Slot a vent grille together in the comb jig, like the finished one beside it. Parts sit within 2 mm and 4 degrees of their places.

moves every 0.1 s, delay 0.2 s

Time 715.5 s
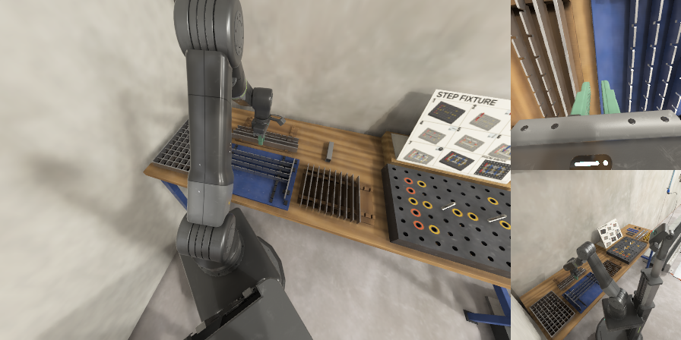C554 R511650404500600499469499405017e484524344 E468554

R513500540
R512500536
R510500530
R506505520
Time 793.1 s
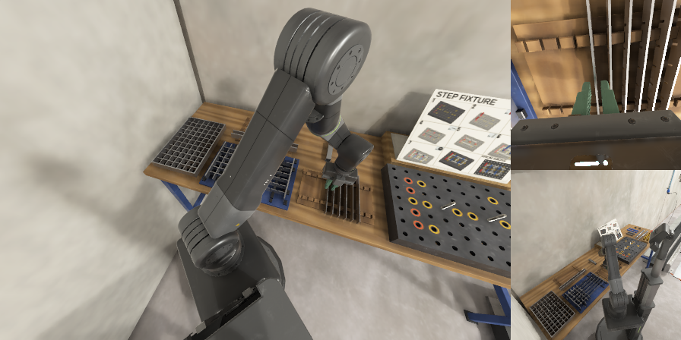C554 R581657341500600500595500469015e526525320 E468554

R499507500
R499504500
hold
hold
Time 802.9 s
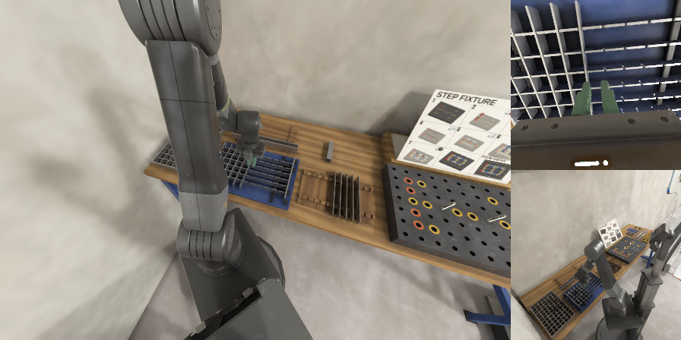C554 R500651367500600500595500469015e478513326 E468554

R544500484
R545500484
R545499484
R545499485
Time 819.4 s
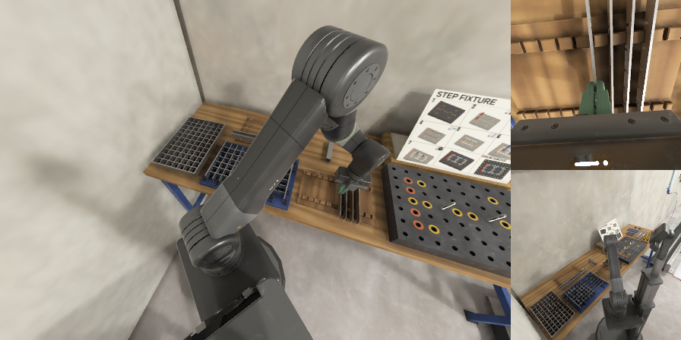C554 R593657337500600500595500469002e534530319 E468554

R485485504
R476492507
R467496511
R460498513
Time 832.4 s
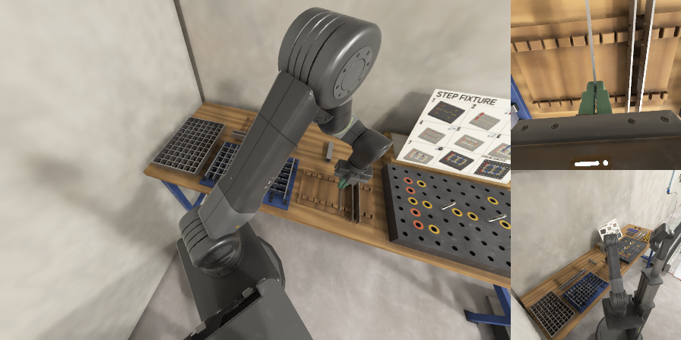C554 R588649339500600500595500469002e526524317 E468554

R454499515
R454499516
R453499515
R453499515
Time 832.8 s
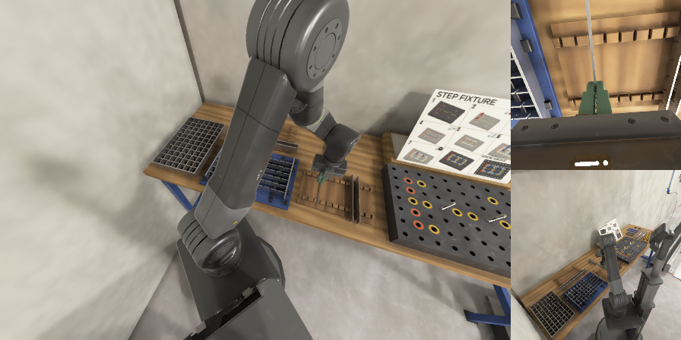C554 R568649346501600500595499469002e515519319 E468554

R453499514
R453500514
R454500514
R454499515
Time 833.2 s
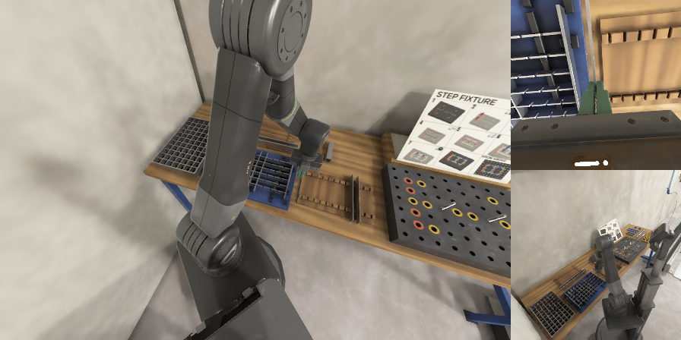C554 R548649352501600500595499469002e504515321 E468554

R457499514
R461499513
R468499509
R476500507
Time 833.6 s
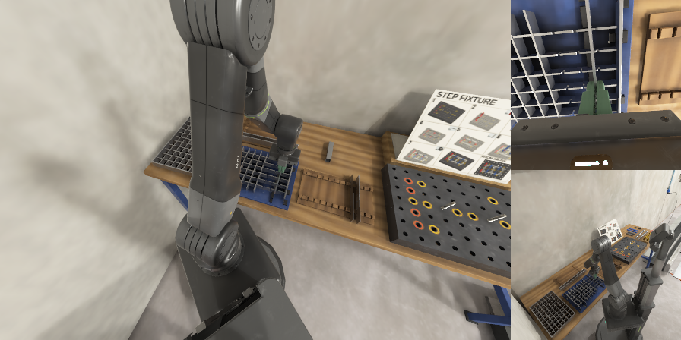C554 R529649358501600500595499469002e493513322 E468554

R485504504
R491507502
R496507500
R498506499
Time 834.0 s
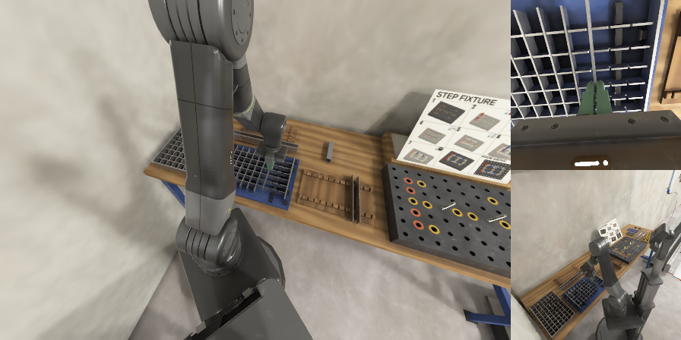C554 R519650362500600500595500469002e488512323 E468554

hold
R500501500
hold
hold
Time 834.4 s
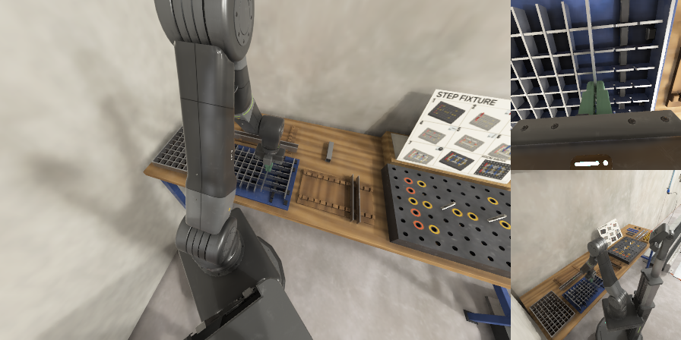C554 R518652362500600500595500469002e488514325 E468554

R499501499
R499502499
R499505499
R499506499
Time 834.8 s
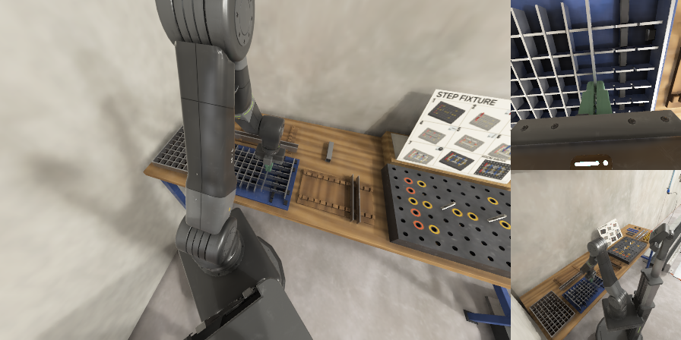C554 R518653362500600500595500469002e489514326 E468554

R499506499
R499506499
R499505499
R500504500
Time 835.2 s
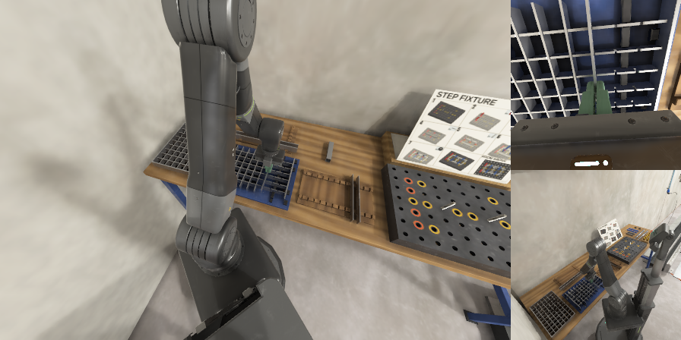C554 R518655362500600500595500469002e489515328 E468554

R500504500
R500504499
R500504499
R500504499
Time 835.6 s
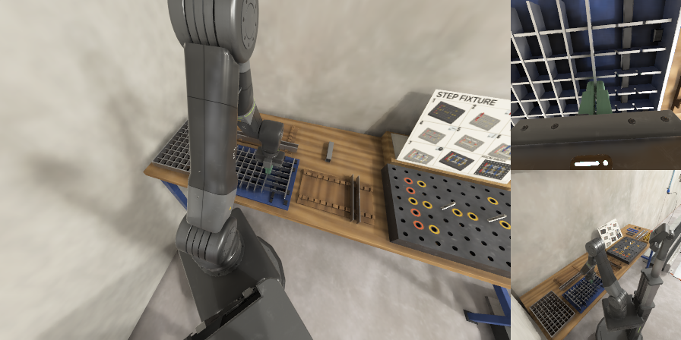C554 R518657362500600500595500469002e490516330 E468554

R500504499
R500503499
hold
hold
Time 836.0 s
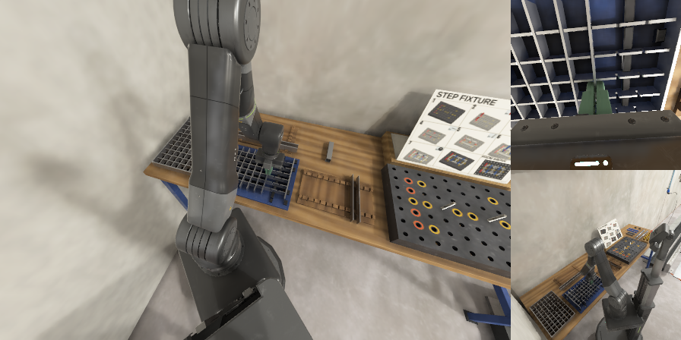C554 R518659362500600500595500469002e491517332 E468554

R499500499
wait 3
R500500499500500500514
R500500499500500500513
hold
hold
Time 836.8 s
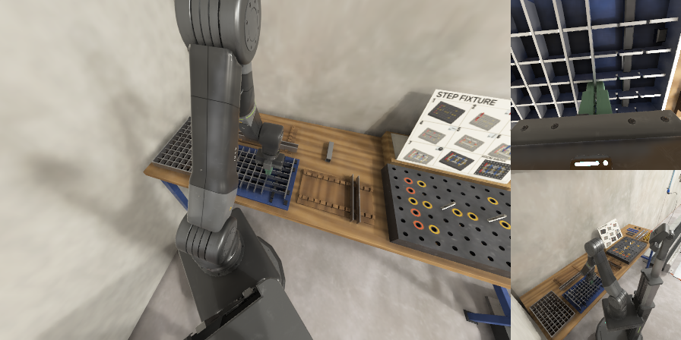C554 R518660362500600500595500469002e491518333 E468554

hold
hold
hold
hold
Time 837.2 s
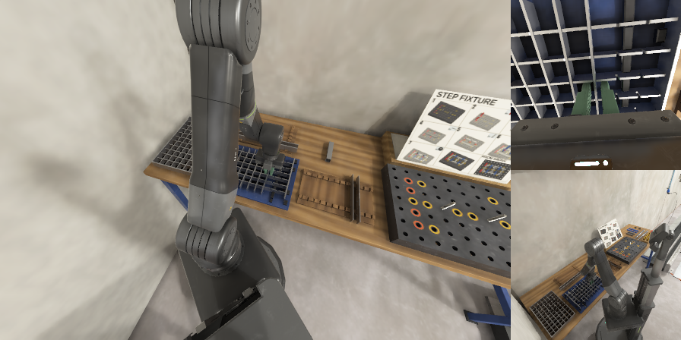C554 R518660362500600500595500469015e491518333 E468554

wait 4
R499496499
R499492498
R499486498
R501481498
R507481497
R515485495
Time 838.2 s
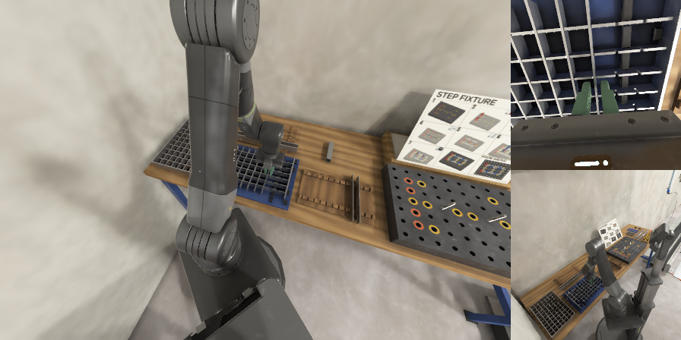C554 R518657361500600500595500469015e490516330 E468554

R526491492
R534496489
R540500486
R543500486
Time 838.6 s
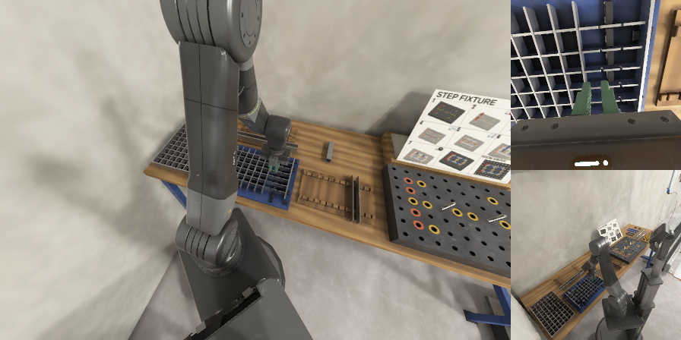C554 R525651360500600500595500469015e492513324 E468554

R543500485
R543500484
R543500484
R543500485
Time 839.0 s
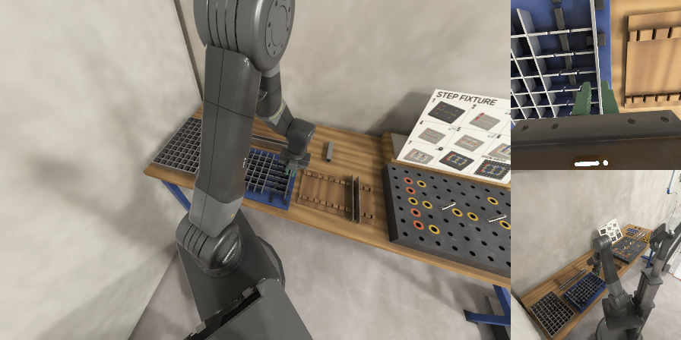C554 R543651354499600500595501469015e502515322 E468554

R543500485
R543500485
R543500485
R542500485
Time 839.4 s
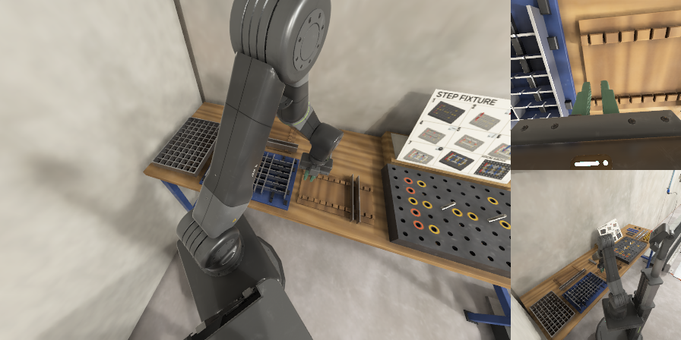C554 R562651347499600500595501469015e512518321 E468554

R542500485
R542500485
R542499485
R541499486
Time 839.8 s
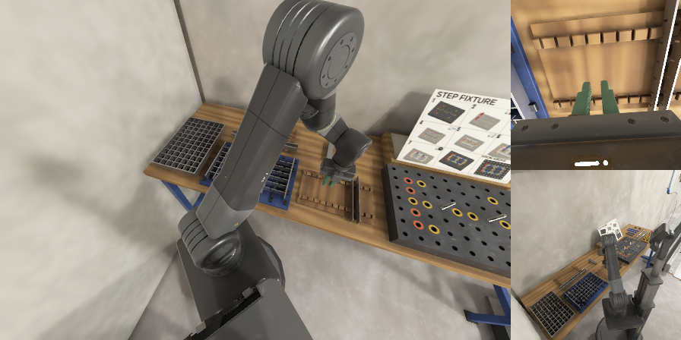C554 R580651341500600500595500469015e523523319 E468554

R536499487
R530500489
R522504493
R514508496
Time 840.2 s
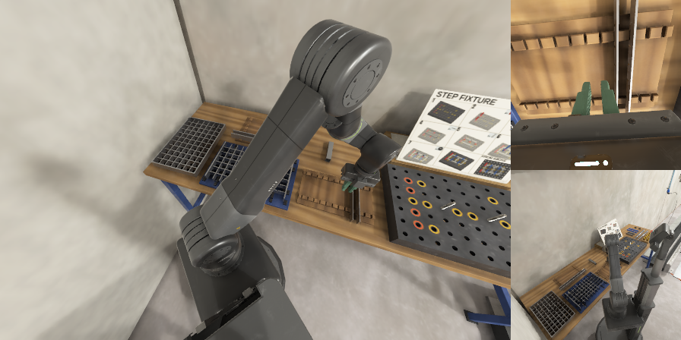C554 R598651335499600500595500469015e533528316 E468554

R507512498
R501514500
R499513501
R498511500
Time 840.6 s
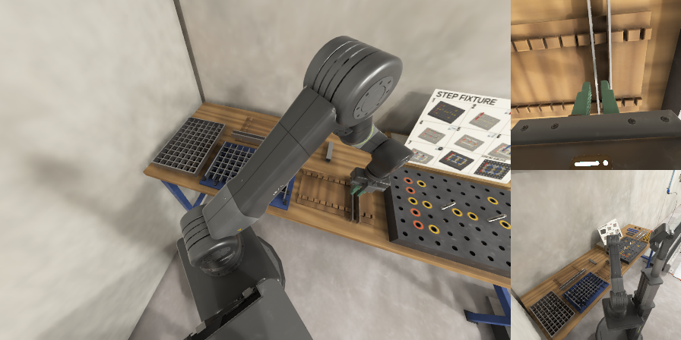C554 R605654333500600500595500469015e539532316 E468554

R499509500
R499507500
hold
hold
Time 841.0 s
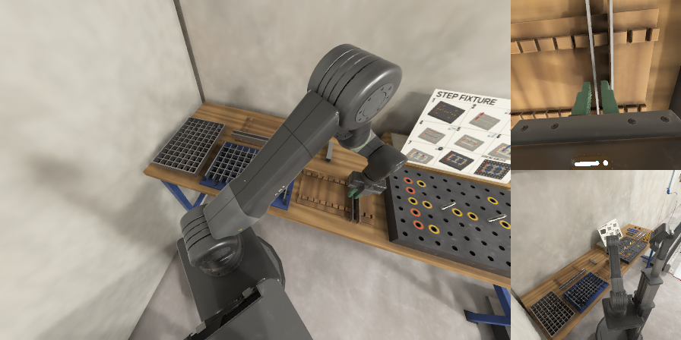C554 R605659333500600500595500469015e541535318 E468554

hold
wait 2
R499499501
hold
hold
